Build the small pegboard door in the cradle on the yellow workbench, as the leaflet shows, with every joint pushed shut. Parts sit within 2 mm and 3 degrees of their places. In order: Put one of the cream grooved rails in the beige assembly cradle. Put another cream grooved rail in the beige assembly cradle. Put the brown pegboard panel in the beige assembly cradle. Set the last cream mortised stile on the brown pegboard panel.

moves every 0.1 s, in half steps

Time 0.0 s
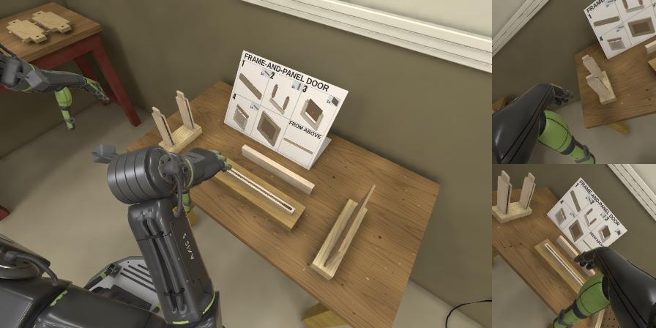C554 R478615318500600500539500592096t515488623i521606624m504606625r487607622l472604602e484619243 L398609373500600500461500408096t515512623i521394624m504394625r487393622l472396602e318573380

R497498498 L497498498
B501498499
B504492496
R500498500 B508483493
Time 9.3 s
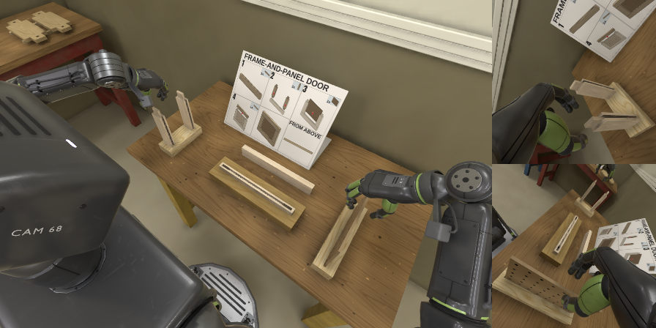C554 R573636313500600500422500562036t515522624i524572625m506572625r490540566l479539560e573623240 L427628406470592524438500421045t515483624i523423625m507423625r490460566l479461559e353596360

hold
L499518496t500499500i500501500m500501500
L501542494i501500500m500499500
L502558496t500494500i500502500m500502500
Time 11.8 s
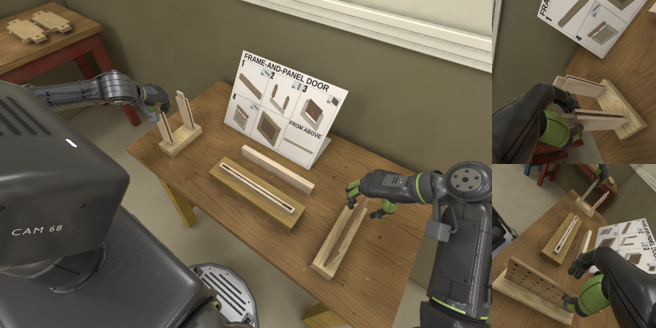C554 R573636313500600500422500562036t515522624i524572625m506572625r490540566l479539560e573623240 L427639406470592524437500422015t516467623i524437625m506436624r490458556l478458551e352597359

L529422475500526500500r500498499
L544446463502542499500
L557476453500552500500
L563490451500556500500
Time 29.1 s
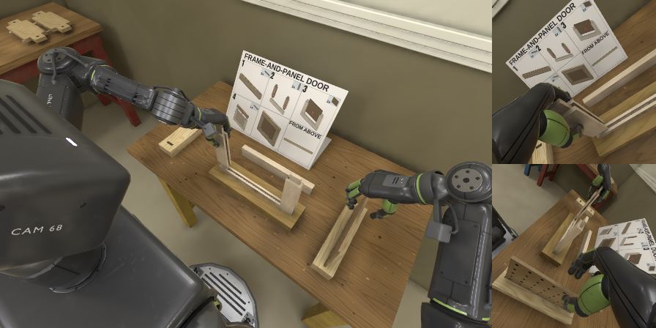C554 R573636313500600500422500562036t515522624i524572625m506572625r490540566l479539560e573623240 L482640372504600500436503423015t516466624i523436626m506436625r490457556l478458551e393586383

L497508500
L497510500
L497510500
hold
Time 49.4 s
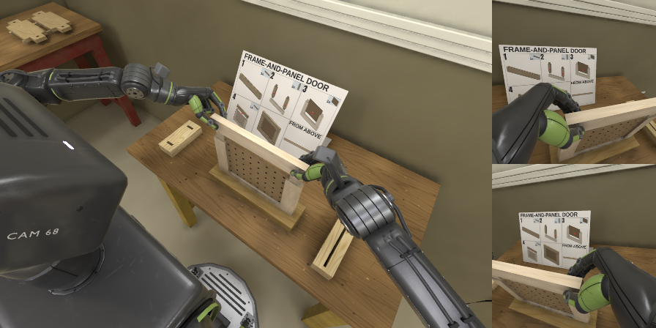C554 R534620332445571543562500579015t516529624i524559626m506560625r490543556l478542551e575596221 L484620373556571457439500421015t515470624i524440625m506440625r490458556l478458551e365593371

R502500499
hold
hold
hold
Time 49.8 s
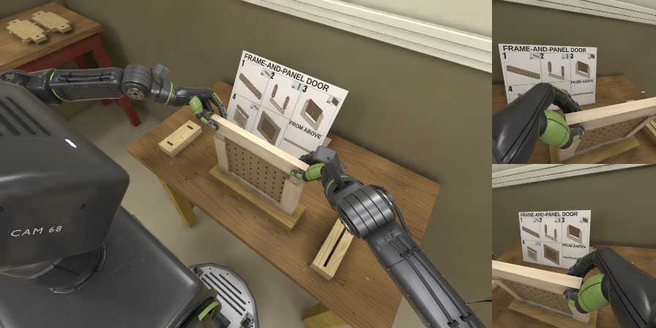C554 R534620332444571543562500579015t516529624i524559626m506560625r490543556l478542551e575596221 L483621373556571457439500421015t515470624i524440625m506440625r490458556l478458551e365593371

R502506503501498502500 L500498503500498503500
R503512508501498504500 L498498504501498504500
R502510506501498504500 L498500501
R500506500 L499502498
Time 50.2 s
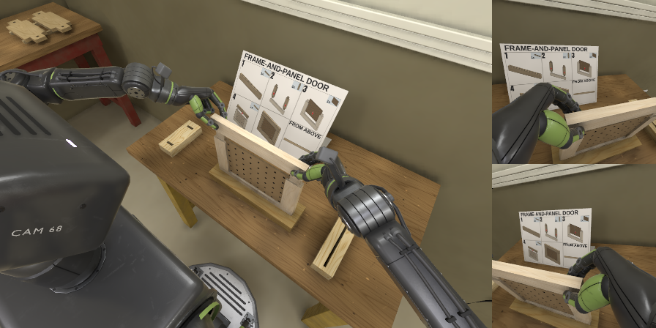C554 R535622334442569543561501579015t515529624i524559626m506560625r490543556l478542551e575597222 L483621374555572457439499421015t515470624i524440625m506440625r490458556l478458551e365593371

hold
L498498497
hold
Ri498489496m500496499
hold
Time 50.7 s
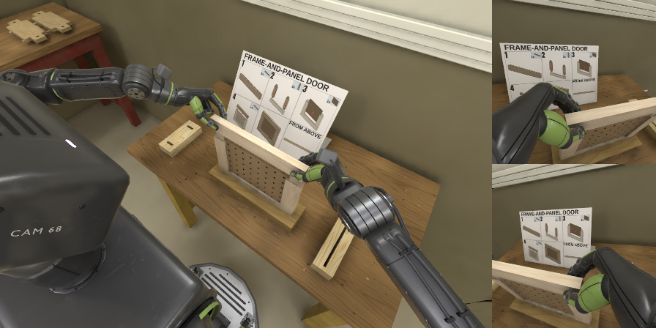C554 R535622334442569543561501579015t515529624i524559626m506560625r490543556l478542551e575597222 L483622373555572457439499421015t515470624i524440625m506440625r490458556l478458551e365593371

R499498498 L499500498498498501500
R497498500499498498500
R500504500 L499504498
R500508500 L499508498
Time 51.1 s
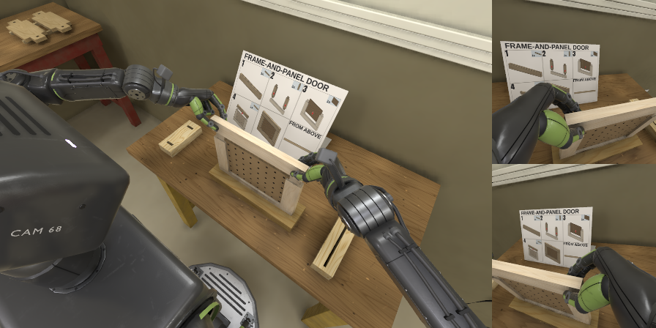C554 R535623334442570542560501580015t515529624i524559626m506560625r490543556l478542551e575597222 L483623374555572457440498420015t515470624i524440625m506440625r490458556l478458551e365593371

R499512498 L498510497
R500510497 L498508497
R500510497 L499504498
R499508498498500501500
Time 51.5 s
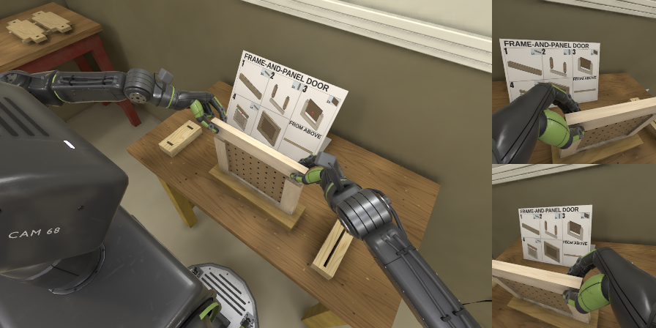C554 R535625334442570542560502580015t516529624i524559626m506560625r490543556l478542551e575598222 L483624373555572457440498420015t515470624i524440625m506440625r490458556l478458551e365594371

hold
hold
R498508497 L499506496
R498518494 L499516493
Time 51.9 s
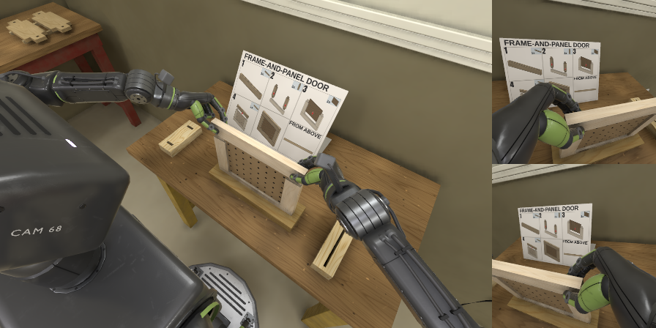C554 R535627334442570542560502580015t516529624i524559626m506560625r490543556l478542551e575598222 L483626373555572457440498420015t515470624i524440625m506440625r490458556l478458551e365594371

R499522496 L501520494
R500518497 L500518497
R499510498 L499512498
hold
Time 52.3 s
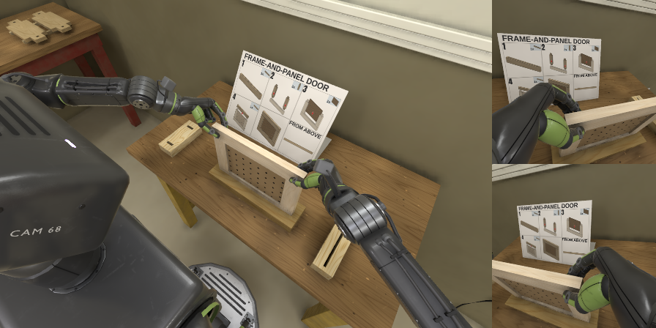C554 R535630334442570542560501580015t516529624i524559626m506560625r490543556l478542551e575600221 L483629373555572457440498420015t515470624i524440625m506440625r490458556l478458551e365595372

Rt500516495i498488495
hold
R499504498t500512497i498491497m500497499 Lt502487497i499507498m500505498
R499502498t500504499i499497499m500499499 Lt501496499i500502499m500502499
Rt500499500i500501500m500501500 L502498499t500501500i500499500m500499500
R499500498t500497500i500503500m500503500 L500498497t500503500i500497500m500497500
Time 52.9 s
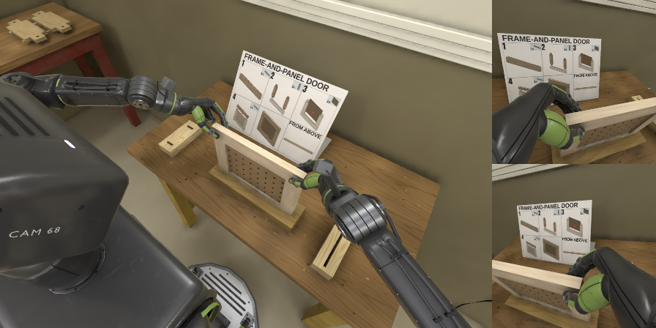C554 R535630333442570542560502580018t516528624i525560626m506561625r490543556l478542551e575600221 L483629373555572457440498420018t515472625i524439625m506439625r490458556l478458551e365595372

R500494497t500499500i500501500m500501500 L497494500t499500500i500499500m500499500
R513476487t500498500i500503500m500503500 L480478510t500502500i500498500m500498500
R529458472t500495500i500508500m500507500r500499501l500500501 L463462524t500505500i500493500m500494500r500500501l500500501
R544442455t500483500i499520500m500519500r500498504l500498504 L445448533t500517500i500481500m500482500r500500503
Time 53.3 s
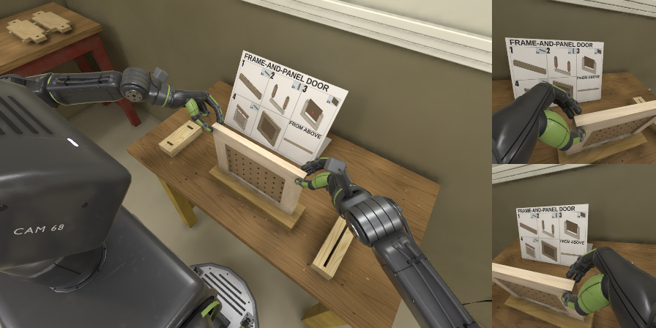C554 R539624330442570542560502580028t516524624i524566626m506566625r490543556l478542551e574598218 L478624377555572457440498420026t515475625i524434625m506434625r490458557l478458552e362595369

R552436444t499496500i499507500m500506500l500499503 L432440540t500503500i499494500m500495500r500501503l501502505
R552446434t499488500i499513500m500512500r500498506l500499504 L419444536t500511500i499488500m500488500r500502507l500501504
R547462427500500500500t500497500i500503500m500503500r500500504 L414454527t501502500i500498500m500497500
R534474440t500484500i500516500m500516500r500500503l501498504 L431470519t500515500i500485500m500484500r500500504l500500502
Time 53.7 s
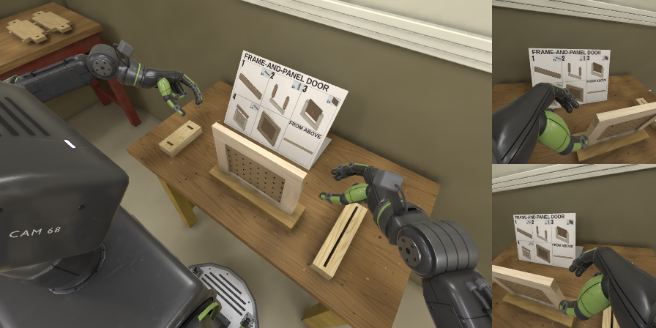C554 R550614316442570543561502580052t515512625i524580626m506579625r490541562l478540556e568596202 L461613384555572458440499420049t515486625i524422626m506422625r490460564l478460556e351596359

R521480458t500490500r500500502 L454482513i500487500m500487500r500500502
R511490481r500500502l501499503 L478492507r500500502l500500502
Ri500503499r500500502 Lt500504499
R501500502r500500502 Ll500500501
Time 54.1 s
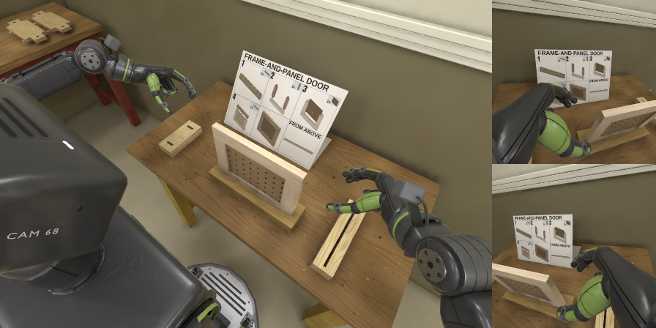C554 R552612312442570542560502580073t515503625i524591626m506590625r490541565l479539559e565596197 L457612385555572457440499420072t515497625i524409626m506409625r490460566l478460558e348597355

Rl500500501 Ll501501502
hold
Ll501501501
hold
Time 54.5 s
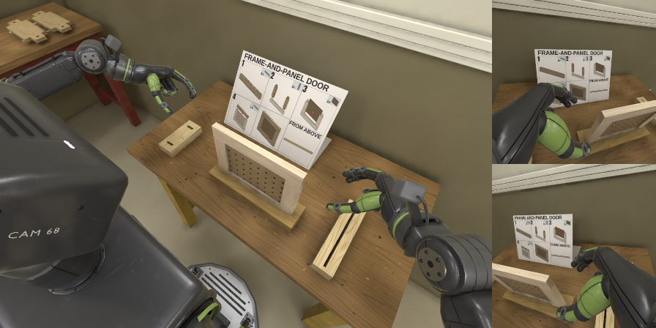C554 R552612312442570542560502580073t515503625i524591625m506590625r490541566l479539560e565596197 L457612385555572457440498420072t515497624i524409626m506409625r490460566l479461560e348597355

R502500499
hold
hold
hold
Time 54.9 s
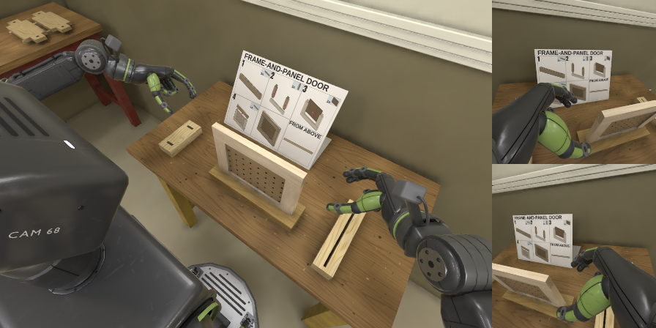C554 R552613312442570542560502580073t515503625i524591625m506590625r490541566l479539560e565596197 L457612385555572457440498420072t515497624i524409626m506409625r490460566l479461560e348597355

done
